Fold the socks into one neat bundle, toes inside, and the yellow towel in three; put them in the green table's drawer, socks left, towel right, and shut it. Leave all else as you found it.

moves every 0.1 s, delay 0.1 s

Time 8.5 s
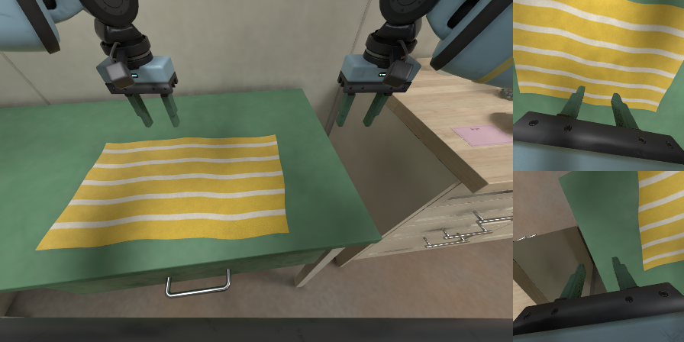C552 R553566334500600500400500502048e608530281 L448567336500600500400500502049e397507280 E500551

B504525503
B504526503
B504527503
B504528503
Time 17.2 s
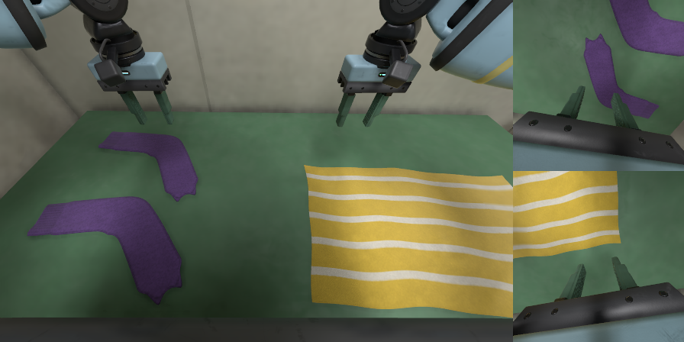C552 R553566334500600500400500502048e607530281 L445565337500600503400500502049e394505278 E500551

L485491502504500499500e490491487
L482490501505499499500e489490485
L481489500506500499500e488490483
L479489499506500499500e487491482
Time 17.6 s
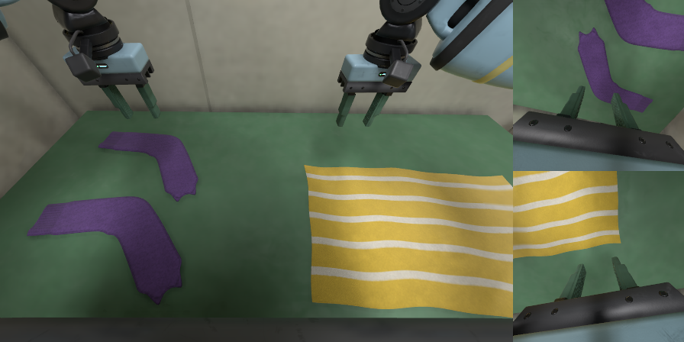C552 R553566334500600500400500502048e607530281 L438561338502600509400502502049e390502272 E500551

L477488499506500499500e487491480
L476488498506500498500e486491478
L476488497506500498500e485493476
L476488496507500497500e484494475
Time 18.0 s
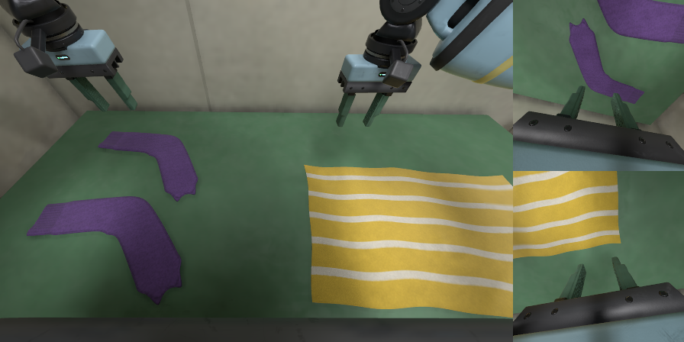C552 R553566334500600500400500502048e607530281 L428556337504598518400504502049e384497263 E500551

L476489495508500496500e483495472
L476489494508500496500e483497471
L477491492508500496500e483500471
L479492491508501495500e483502470
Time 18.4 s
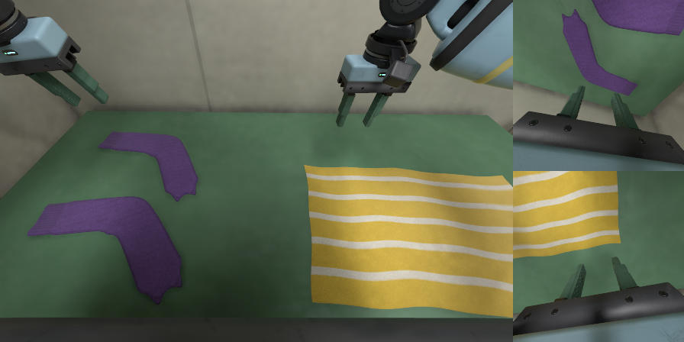C552 R553566334500600500400500502048e607530282 L417551335510595529400509503049e376496251 E500551

L480493491509502494500e483505469
L483494491509502493500e483509469
L487495490510502493500e483512470
L491497490510503493500e484514471
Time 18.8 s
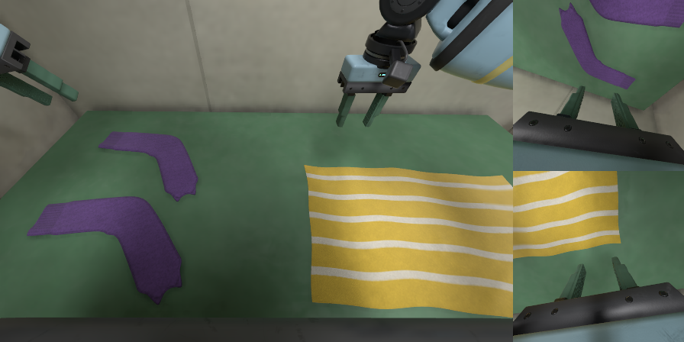C552 R553566334500600500400500502048e607530281 L409548331519589542402518507049e368498238 E500551

L495498491510504492500e485517474
L499499491511504491500e485521475
L502499492511504490500e486523477
L504500493509503489500e487526482
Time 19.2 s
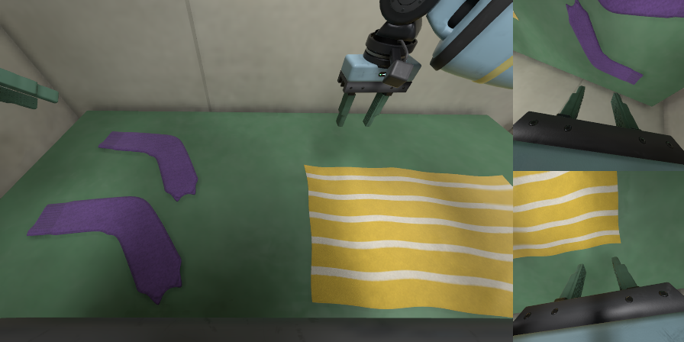C552 R553566334500600500400500502048e607530281 L406547327533578554405528516049e361506226 E500551

L503504494506500488500e488530486
L499509495501497486500e489532489
L496514496496494483500e490535493
L495518498491491482500e492535499
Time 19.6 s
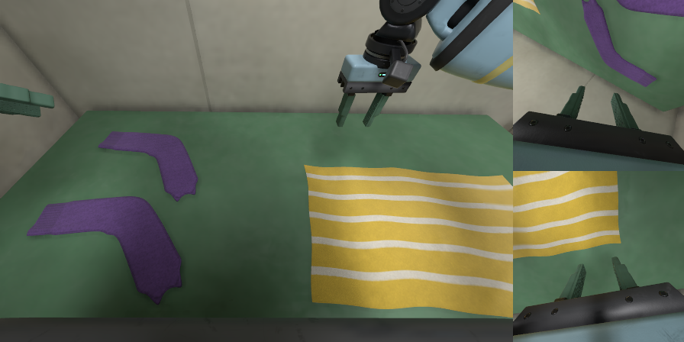C552 R553566334500600500400500502048e607530281 L407549324546565560412544520049e355519219 E500551

L499522500488492482500e494537506
L506523501487493482500e496535510
L513522502486495483500e497533513
L519521503486497485500e499533518
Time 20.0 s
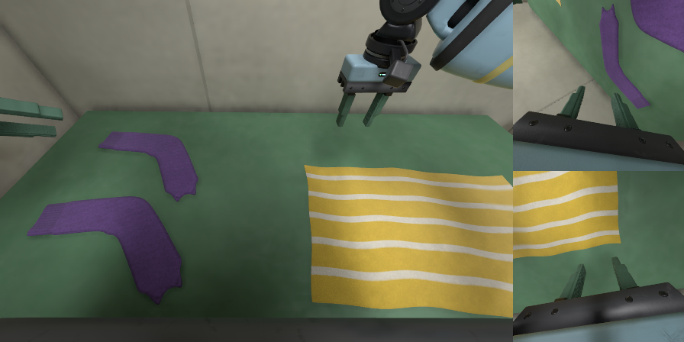C552 R553566334500600500400500502048e607530281 L407558324557560556427568501049e352535221 E500551

L525520504486499487500e502530522
L529517504486501488500e504524524
L534515504486502490500e506518528
L535514503486503493500e508516530
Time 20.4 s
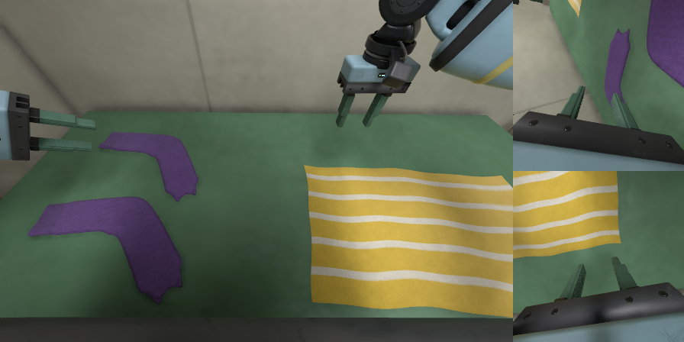C552 R553567334500600500400500502048e607530282 L418567326569558543443580483049e354548230 E500551

L536512502487504495500e510512532
L534511502489506499500e511509532
L530509503491508503500e513505534
L527509503493510507500e515502535
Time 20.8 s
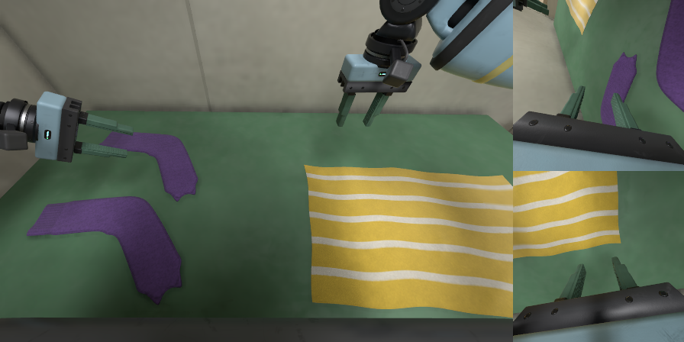C552 R553566334500600500400500502048e607530281 L433572326575561527446579470049e358553244 E500551

L522509504496511511500e517498535
L519507504498512514500e518494534
L515505505498512516500e520491534
L512503505499511516500e520489531
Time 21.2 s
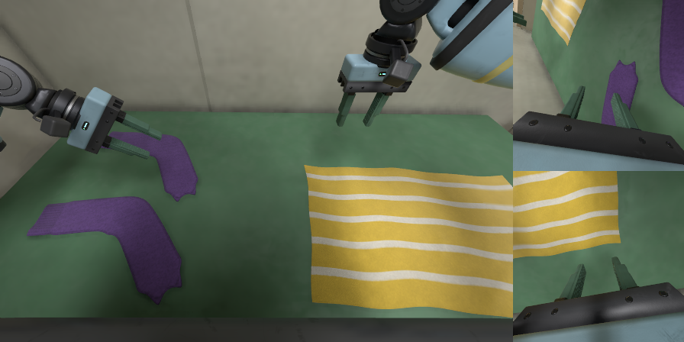C552 R553566334500600500400500502048e607530281 L444576328567573510430567475049e366552259 E500551

L509500506500510516500e520486528
L506498506500509516500e520484526
L505496505500508516500e519483522
L503495505500507516500e519482520
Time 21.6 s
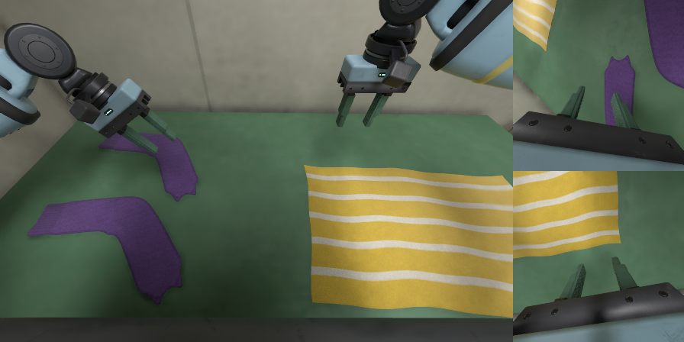C552 R553566334500600500400500502048e607530282 L448576330548588500413547487049e375546272 E500551

L502493506501506516500e519481518
L500493505501505515500e517483515
L500491505501504513500e516484513
L499491505501503512500e515486511
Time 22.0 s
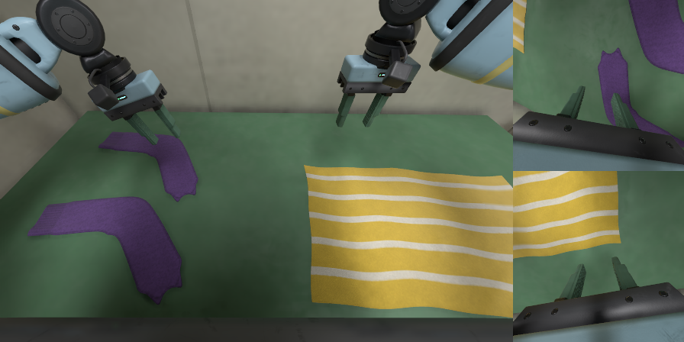C552 R553566334500600500400500502048e607530281 L449573333525597498403525496049e383539280 E500551

L498490505501502511500e513484508
L498491503501502510500
L499493502501502508500
L499494502501501507500
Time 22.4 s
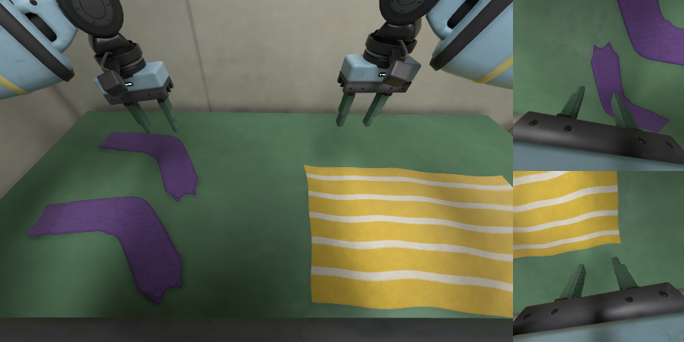C552 R553566334500600500400500502048e607530282 L448569335509600499400509500049e389532284 E500551

L499495502501500505500
L499496502501500503500
hold
L500500500500500501500
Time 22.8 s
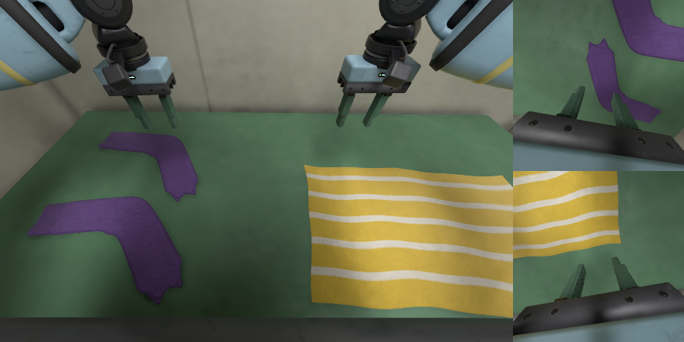C552 R553567334500600500400500502048e607530282 L448567335501600500400501501049e392530285 E500551

hold
hold
hold
B500502500
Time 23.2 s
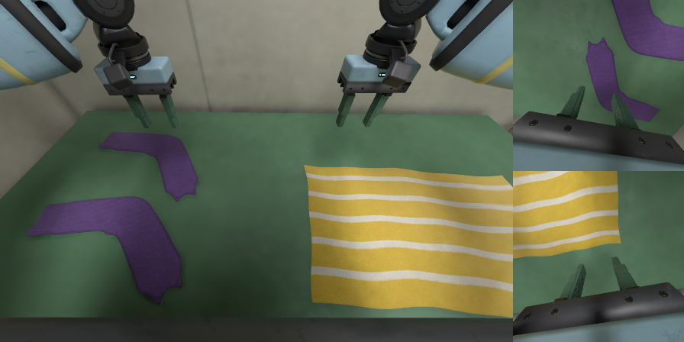C552 R553566334500600500400500502048e607530282 L448567336500600500400500501049e392530285 E500551

B501508499
L499500500 B502515498
B502521498
B503526498
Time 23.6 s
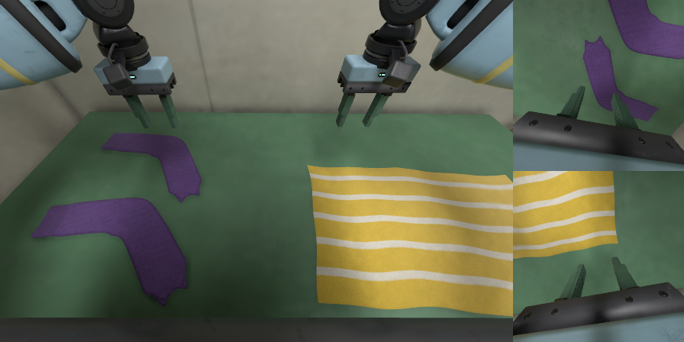C552 R553567334499600500400499502048e606530282 L448567335500600500400500501049e391530285 E500551

B503530497
B504532496
B504533496
B503532497
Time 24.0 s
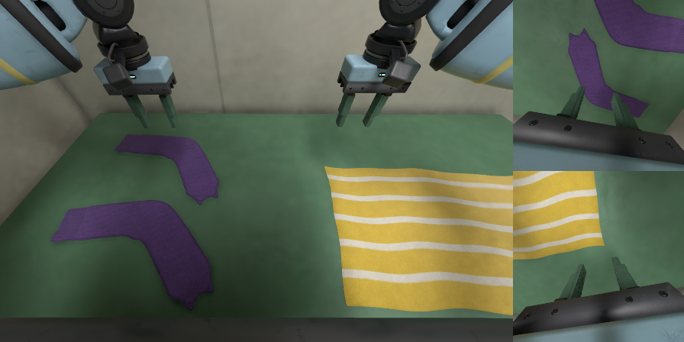C552 R553566334500600500400500502048e609530281 L448567336500600500400500501049e394530285 E500551

B503530497
B503526497
B502521498
B502515499
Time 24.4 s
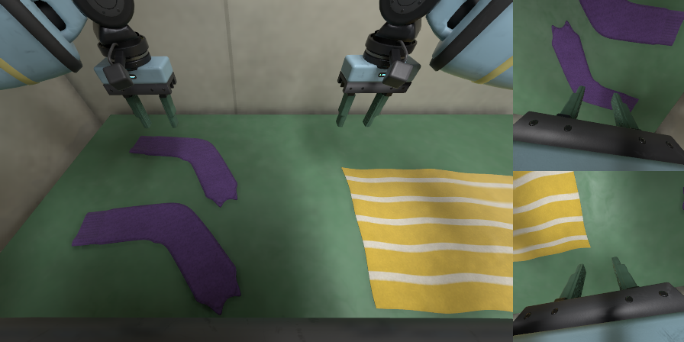C552 R553566334500600500400500502048e608530281 L448567336500600500400500501049e393530285 E500551

B501508499
hold
hold
hold
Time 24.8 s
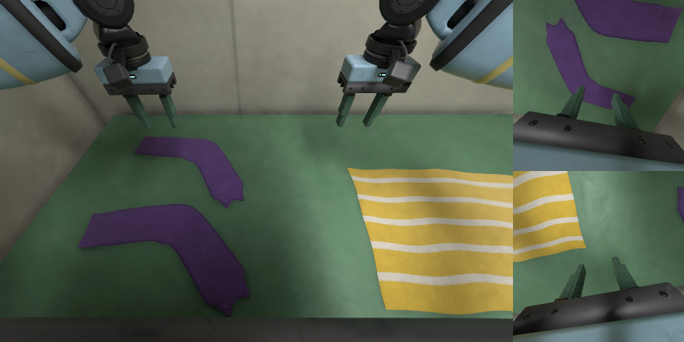C552 R553566334500600500400500502048e607530281 L448567336500600500400500501049e392530285 E500551

hold
hold
R495502498500495500500 L498502502
R489504496500489500500 L495504504
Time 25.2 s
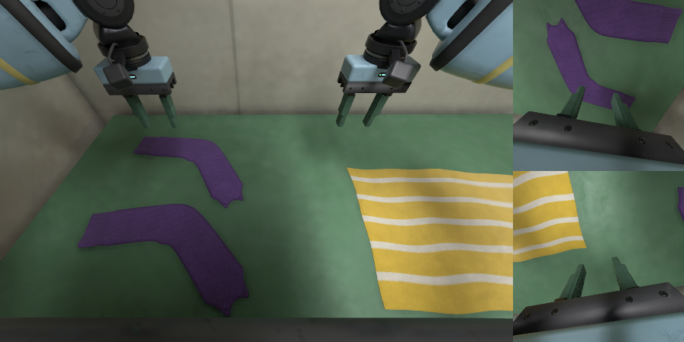C552 R553567334500600500400500501048e607530281 L448567336500600500400500501049e392530285 E500551

R482507494500483500500 L490507506500501499500
R476509493501477500500 L487509508
R472510492501474500500 L487510509500501499500
R472510491500474499500 L487510509
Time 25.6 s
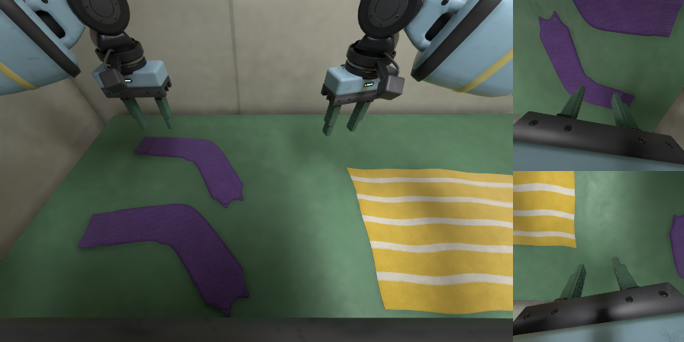C552 R544570331500600501404500472048e604532284 L443570339501600500400501502049e391532284 E500551

R473510490500473499500e485502508 L486510509500502500500
R473510491501473500500e486501507 L486510510
R473510491501474500500 L487510510501501499500
R473511491500474500500 L487510509500501499500
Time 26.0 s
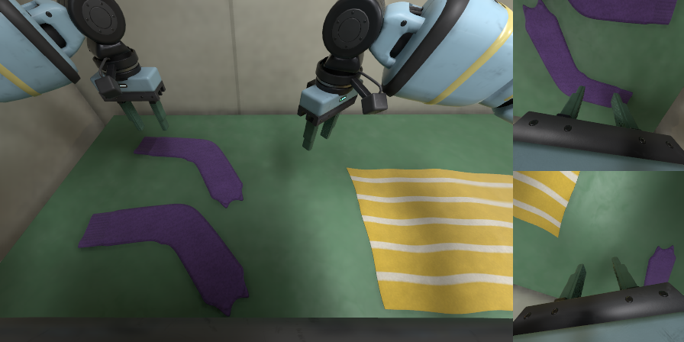C552 R531574328500600503423502436048e598534287 L438575343502600500400502504049e389534284 E500551

R472510491500474500500 L486510509500501499500
R472509491501473500500 L486510509500502500500
R473510491501473500500 L486509509
R473510491500474500500 L487510509500501499500
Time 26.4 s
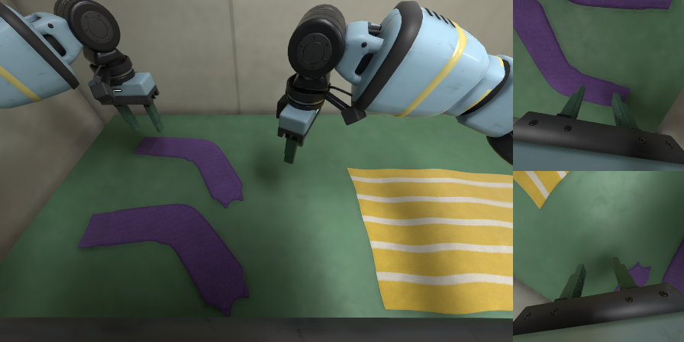C552 R519579324500600504456503410048e590536291 L432579347503600499400503507049e388536283 E500551

R473510492500474500500e480503506 L487510509
R472510492501474500500e481502505 L486510510501501500500
R473510491501474500500e479503505 L486510509501502500500
R473510490501474499500e480504504 L487510509
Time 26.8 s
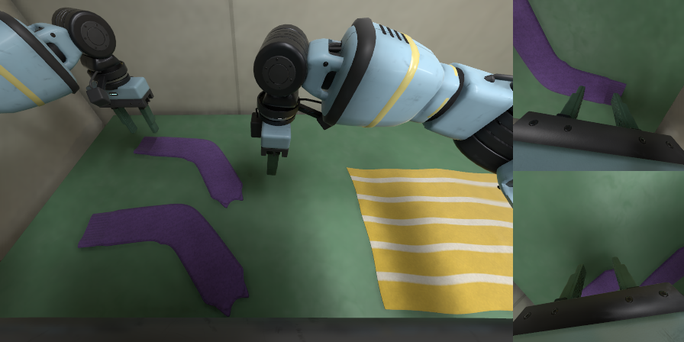C552 R507583320499600504495504400048e582538293 L426583351504600500400504508049e388538283 E500551

R472510491501473500500e478504504 L486510510500501499500
R473511492500474500500 L486511509
R475513492500478500500 L486513509500501500500
R475516492501482500500 L486516510500501500500
